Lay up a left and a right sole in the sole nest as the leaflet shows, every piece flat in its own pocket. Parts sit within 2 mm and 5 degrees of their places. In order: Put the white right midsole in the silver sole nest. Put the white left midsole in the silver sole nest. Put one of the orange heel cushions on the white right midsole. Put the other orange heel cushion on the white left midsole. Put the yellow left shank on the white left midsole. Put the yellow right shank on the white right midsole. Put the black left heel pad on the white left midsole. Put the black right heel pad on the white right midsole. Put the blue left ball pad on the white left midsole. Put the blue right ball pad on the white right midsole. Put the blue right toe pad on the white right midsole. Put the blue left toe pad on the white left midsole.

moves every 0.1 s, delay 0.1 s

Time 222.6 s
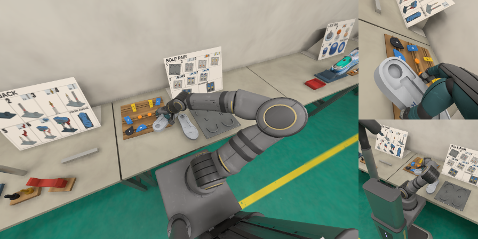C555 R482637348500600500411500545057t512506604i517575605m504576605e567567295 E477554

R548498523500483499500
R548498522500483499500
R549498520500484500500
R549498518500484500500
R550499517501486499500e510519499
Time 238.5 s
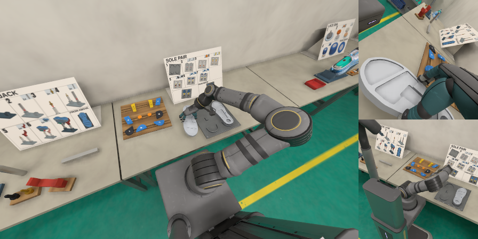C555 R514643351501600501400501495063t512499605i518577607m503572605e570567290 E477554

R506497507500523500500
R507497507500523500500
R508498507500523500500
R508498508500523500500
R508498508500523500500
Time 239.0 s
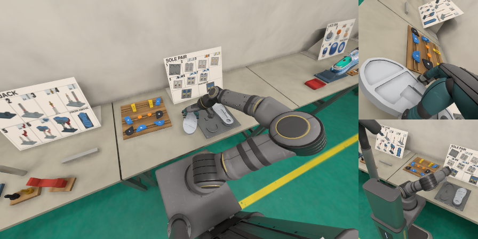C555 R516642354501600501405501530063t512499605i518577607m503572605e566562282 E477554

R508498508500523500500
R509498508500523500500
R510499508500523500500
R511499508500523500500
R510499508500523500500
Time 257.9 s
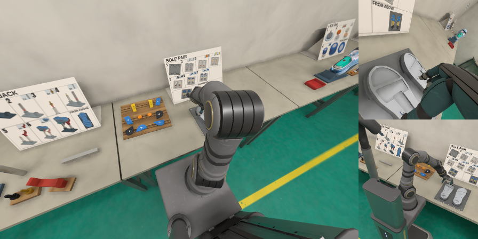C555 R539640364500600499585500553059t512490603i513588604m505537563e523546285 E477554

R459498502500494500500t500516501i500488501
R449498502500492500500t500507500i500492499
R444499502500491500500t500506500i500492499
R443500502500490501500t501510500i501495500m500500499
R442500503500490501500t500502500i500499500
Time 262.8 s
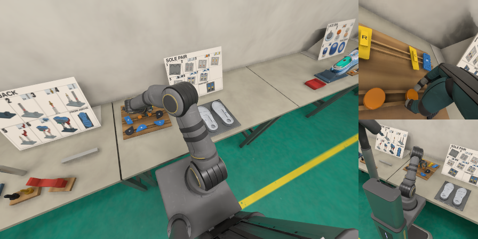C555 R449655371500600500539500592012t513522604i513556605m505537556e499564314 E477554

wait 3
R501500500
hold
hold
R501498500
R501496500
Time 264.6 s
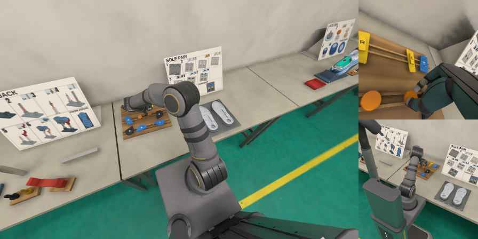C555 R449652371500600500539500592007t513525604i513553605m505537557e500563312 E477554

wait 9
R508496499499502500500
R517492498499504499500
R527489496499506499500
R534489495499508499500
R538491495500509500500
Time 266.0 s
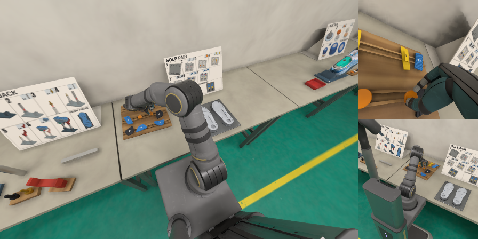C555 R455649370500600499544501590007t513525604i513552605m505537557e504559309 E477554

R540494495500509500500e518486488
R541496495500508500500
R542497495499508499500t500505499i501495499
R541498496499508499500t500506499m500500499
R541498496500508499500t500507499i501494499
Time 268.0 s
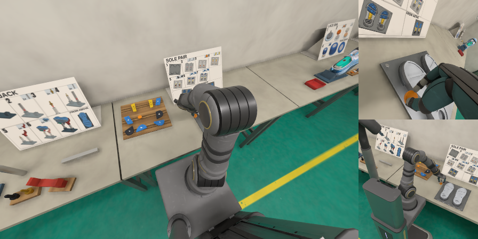C555 R527646362499600499579501562007t513525605i513552605m506537556e522547287 E477554

R541500495500507501500
R541501495500507501500
R542502496501507501500
R541501496501507502500
R541501497501506502500
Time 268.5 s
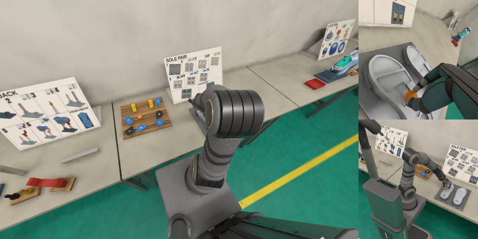C555 R545647360497600500585502553007t513525605i513552605m506537557e524546286 E477554

R540500497501506502500
R541501497501506502500
R541501497501506502500
R542502497501505502500
R541503497502505502500
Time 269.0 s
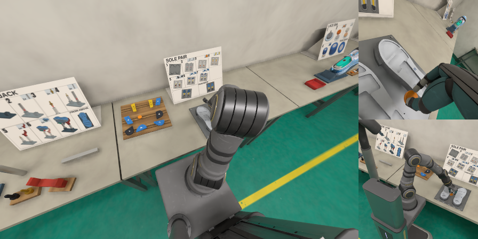C555 R563647359493600502589505545007t513525605i513552605m506537557e527547288 E477554

R539506496502504503500
R532507497502503502500
R523507498501502502500
R512504499
hold
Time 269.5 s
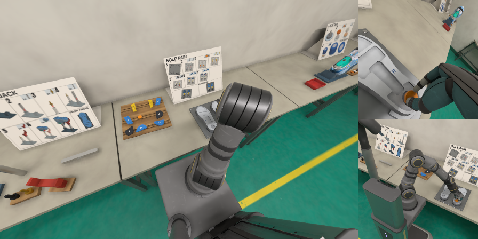C555 R577650357490599504591508541007t513525605i513552605m506537557e531548291 E477554

hold
hold
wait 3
R499500502
hold
hold
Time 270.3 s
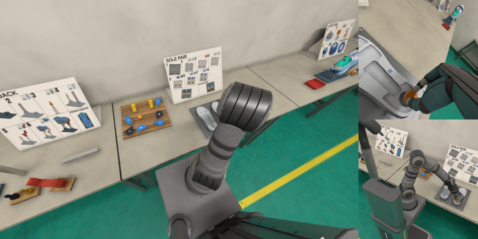C555 R577650357490599505591508540007t513525605i513552605m506537557e531548292 E477554

R499500500
hold
hold
R499500502
R498501503
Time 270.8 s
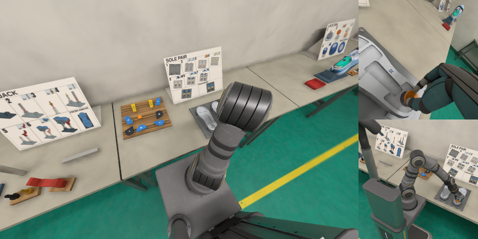C555 R577650357490599505591508540007t513525605i513552605m506537557e531548292 E477554

R498502503
R499503502
R500503501
hold
hold
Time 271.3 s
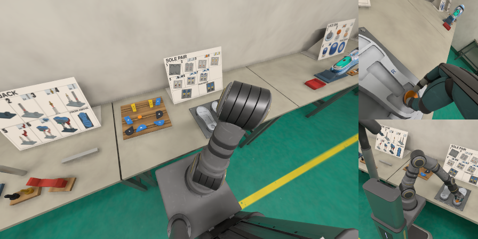C555 R577651358490599505591508540007t513525605i513552605m506537557e531549293 E477554

hold
R499501500
R499502500
R499503500
R499503500
R500503500
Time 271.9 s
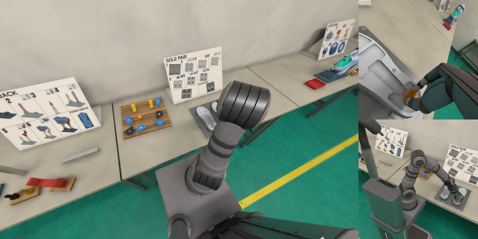C555 R576652358490599505591508540007t513525605i513552605m506537557e532549293 E477554

R500503500
hold
hold
hold
R500502501500500500500t501503500i500498500
Rt500499500i500499500
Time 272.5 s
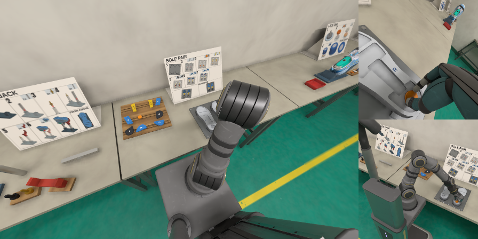C555 R576653358490599505591507540007t513525605i513552605m506537557e532549294 E477554

Ri500501500
R499502500t500498500i500503500
Rt500498500i500504500
Rt500497500
Rt500498500i499504501
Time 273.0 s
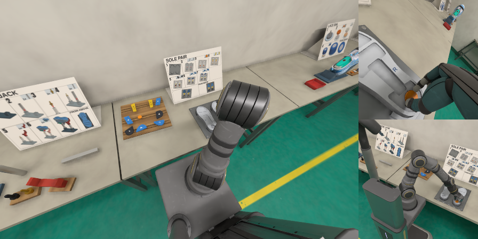C555 R576653358490599505591507540010t513523605i513553604m506537557e532549294 E477554

R500501501i499504501
Rt500499500i499505501
R500500501i499506501
R500498501t500498500i499508501
R500495501i500508501
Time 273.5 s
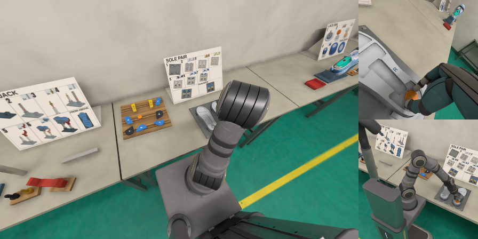C555 R576652358490599505591507540013t513521605i512557605m506537557e532549294 E477554

R499491501499499499500t500496500i500509500m500500501
R497485502499498497500t500495500i500504500m500500503
R492482503498497495500i500501500m500499504
R485481505497497494500t500495500i500502500m500500504
R482484506497497494500
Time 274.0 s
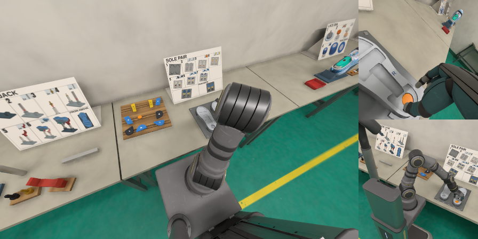C555 R574647359495600503590504543022t512515605i512564606m506536561e529547289 E477554

R483488507497498495500
R489493505498498496500
hold
hold
hold
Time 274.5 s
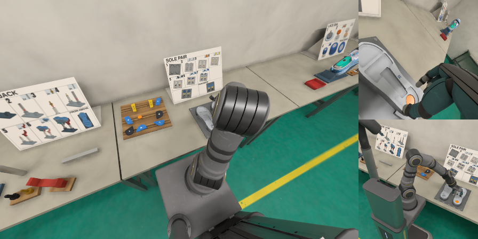C555 R570643360500600500589500545026t512513605i512566605m506537562e528547288 E477554

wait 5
Ri500501500
Rt500494501i500507501
Rt500486500i500515500
Rt500480499i500519499
Rt501482498i501515498
hold
hold
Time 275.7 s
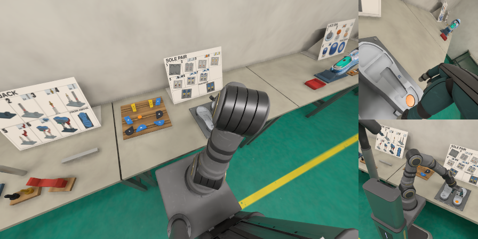C555 R570643360500600500589500545058t513492604i513587604m506537562e528547288 E477554

Ri500501500
hold
R494500501500499500500t500505501i500495501
R483498503500495500500t500509500i500489497
R468497504499491500500t500511496i500486492
R456496505499487500500t500513489i500487487
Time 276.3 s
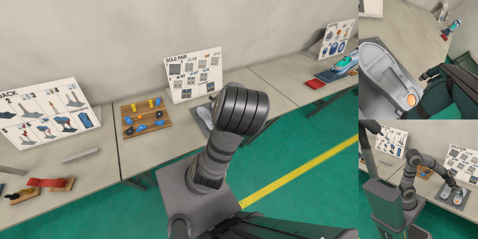C555 R566643361500600500588500548049t513497604i513579604m506537562e527547286 E477554

R448497505499485500500t500511487i500490490
R444497505500484501500t500511491i500492495
R443497505500484501500t500505495i500497498
R444497506500484501500t500503498i500498499
R444498505499484500500
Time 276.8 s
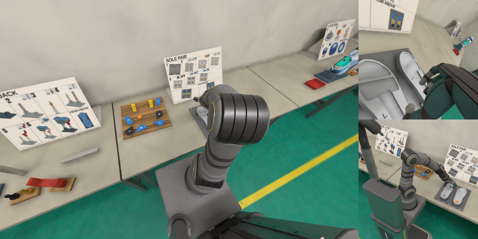C555 R543641363500600499575500567026t513512591i513565591m506537562e523546281 E477554

R443498505500483500500t500503499i501497499m500500499
R443498504500483500500t500501500i500499500m500500501
R443498504500483501500t500501500i500499500m500499500
R444499505499483501500i500501501m500500501
R444500505500483501500
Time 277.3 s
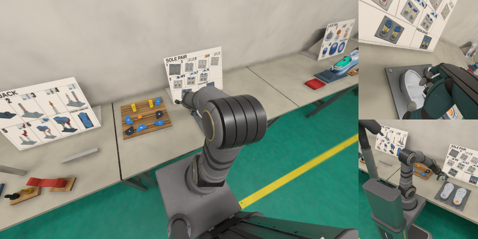C555 R518641364501600499555500583023t513514590i514563591m506537562e521546281 E477554

R444501504500482501500
R444501503500482501500
R444501502500482500500
R443500503500483500500
R443501503500483500500
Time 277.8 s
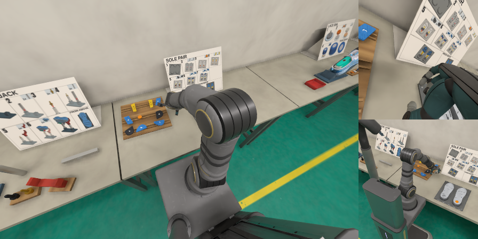C555 R493641366501600499531501595024t513514590i514564592m506537563e518547286 E477554

R443502503500482501500e494506520
R444503502500482501500
R445504501500482501500
R444505501500481501500
R444506501500481501500
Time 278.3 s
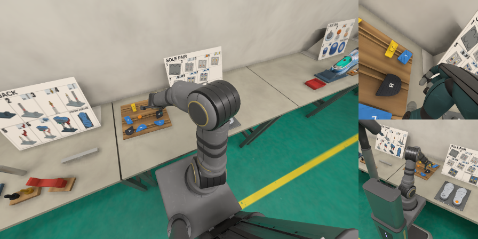C555 R468642366501600499504501600024t513514590i514564592m506537563e515550296 E477554

R445505501500481500500
R445505500500481500500
R446508499500480500500
R447513497500480501500
R458518497500484501500
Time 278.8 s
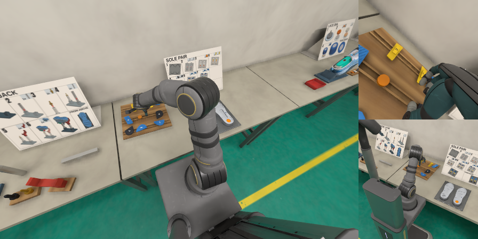C555 R444645366502600499475501597024t513514590i514564592m506537563e507556307 E477554

R474520498500490501500
R490517500
R498510501
hold
hold
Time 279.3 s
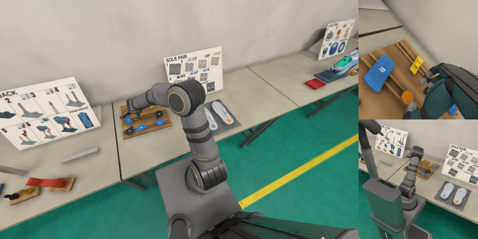C555 R434652365501600499463501593024t513514590i514564592m506537563e503560311 E477554

hold
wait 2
R502499501
hold
hold
R501499500
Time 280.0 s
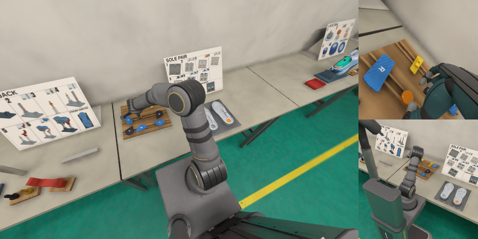C555 R435652366501600499464501593024t513514590i514564592m506537563e504560311 E477554

hold
R500499500
R500500501
R501505501501499500500
R502510502
R502514501
R501514501
R500512500
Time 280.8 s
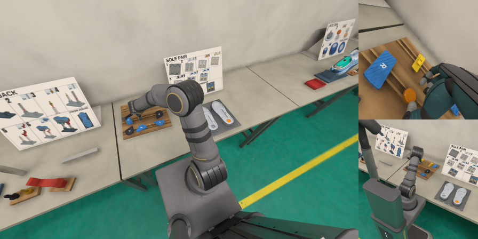C555 R435656366501600500463500593024t513514590i514564592m506537563e502562312 E477554

R500508500500500501500
R500504500
hold
hold
Rt500502500i500497500
Rt500504500i500495500
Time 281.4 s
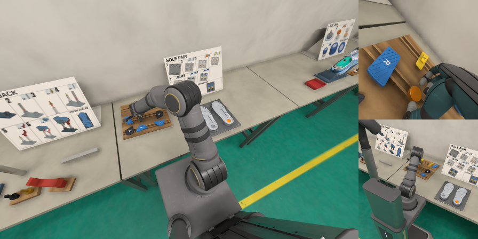C555 R435658366500600500463500593024t513514590i514564592m506537563e501562312 E477554

Ri500495500
Rt501503500i501495500
Ri501495500
Rt501503500i501495500
Rt500503500i500495500
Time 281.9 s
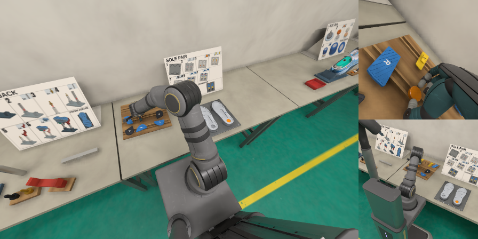C555 R435658366500600500463500593015t514519590i515556592m506537563e501562312 E477554

Rt500504500i500495500
Rt500501500i500498499m500500499
Rt500503499i501497498m500500497
hold
Rt500504499i501494498m500500497
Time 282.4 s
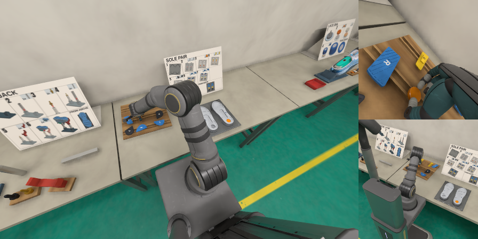C555 R435658366500600500463500593012t514521591i515555592m506537560e501562312 E477554

Rm500500497
hold
hold
Rm500500497
hold
hold
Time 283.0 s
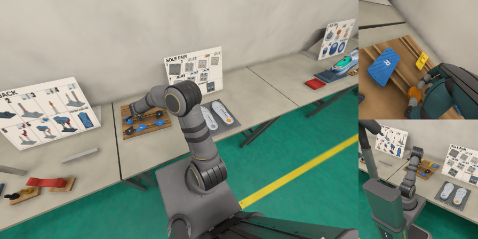C555 R435658366500600500463500593012t514521591i515555592m506537555e501562312 E477554

R501499501
R501497501
R501494501
R501492500
R501491500
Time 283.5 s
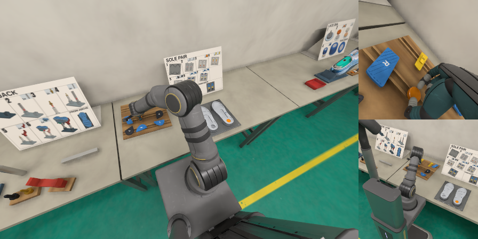C555 R435656366500600500463500593012t514521591i515554592m506537555e502561311 E477554

R501491501
R500494501
hold
hold
hold
hold
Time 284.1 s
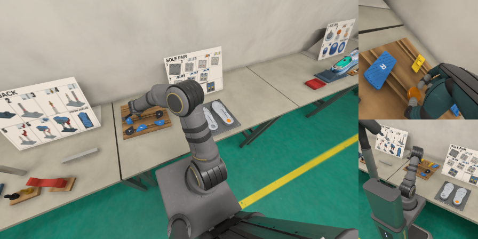C555 R435654366500600500463500593012t514521591i515554592m506537555e503561311 E477554

R509495499500497500500
R518491497500494500500e517489495
R530487496500489500500
R538487495499487500500
R543490495499485500500
R545493494500484500500
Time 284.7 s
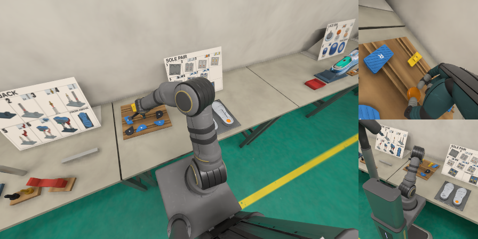C555 R445650364501600500451500587012t514521591i515554592m506537555e513555306 E477554

R545496494500483499500
R546498494499482499500
R546499494499482499500
R546499495499482500500
R546498495499482501500t500504498i501494498m500500499
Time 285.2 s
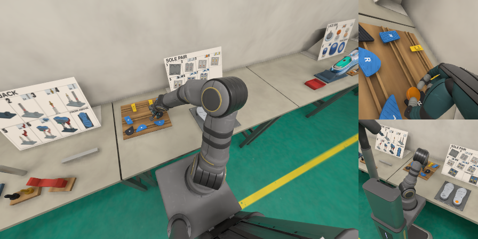C555 R466649361502600500430501571009t514523591i515551591m506537555e534553304 E477554

R546497495499482501500t500503499e584535504
R499500501500501500500t500501501i500500502m500500508
Rt500503501i500497502
Rt500504501
Rt500505500i500495500
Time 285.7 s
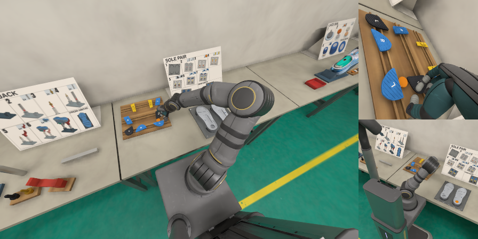C555 R470649360502600500424501566002t515527591i516547592m506537561e539555304 E477554

Rt500505500
Rt500501500i500501500
R499500499500496500500t500494500i499510500
R498500499500492500500t499488500i498516500
R497500499500486500500t499486500i498518499
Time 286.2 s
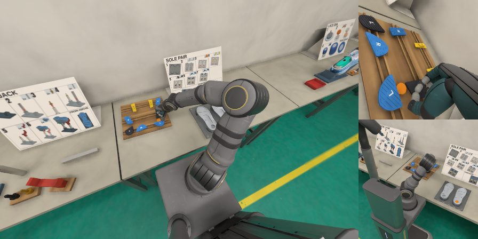C555 R471649360502600500424501564003t514528591i515549592m506537562e542556306 E477554

R496500500499482501500t499489501
R496500501499479501500t499494500
R497501501500479501500
R497501501500478501500t500499499
R497501500500478501500
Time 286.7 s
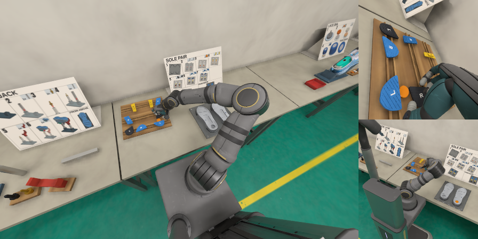C555 R469649360501600500409501541023t513515591i514564591m506537562e555571315 E477554

R496501500499478501500
R496502499500478500500
R495503499500478500500
R495503500500478500500
R495503501500479500500
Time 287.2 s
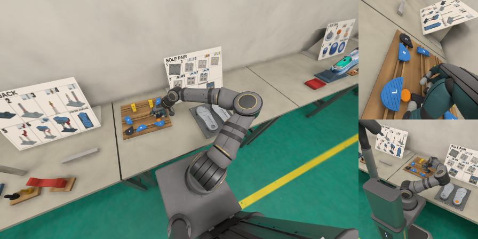C555 R468650360500600500400500507023t513515590i514565591m506537562e559586323 E477554

R495502502500479500500
R496504501500479500500
R496505501500478500500
R498510500500482500500
R499514500500487499500
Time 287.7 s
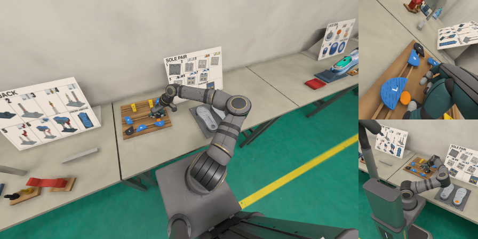C555 R466652361500600500403500475023t513515590i514565591m506537562e555595329 E477554

R500513500500493499500
hold
R500502500
hold
hold
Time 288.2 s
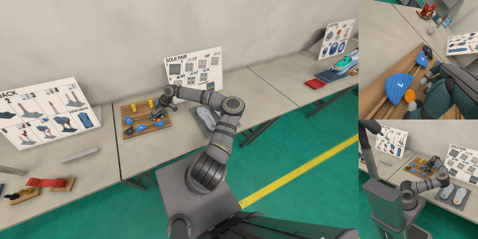C555 R466656361501600501406501466023t513515590i514565591m506537562e554597331 E477554

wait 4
R499504500
R499508500500500501500
R498511500
R499511500
R499509500e500508502
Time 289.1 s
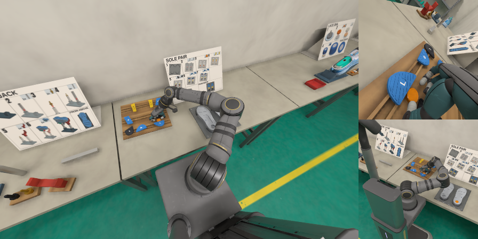C555 R465659361500600500406500466023t513515590i514565591m506537562e554599331 E477554

R500507501
hold
hold
hold
Rt500504500i500495500
hold
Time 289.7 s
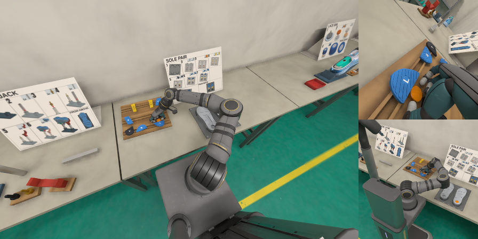C555 R465661361500600501406500466022t513515590i513563591m506537562e554601332 E477554

Ri501495500
Rt501502500i501495500
Ri501496500
Rt500502500i500496500
Rt500503500i500496500
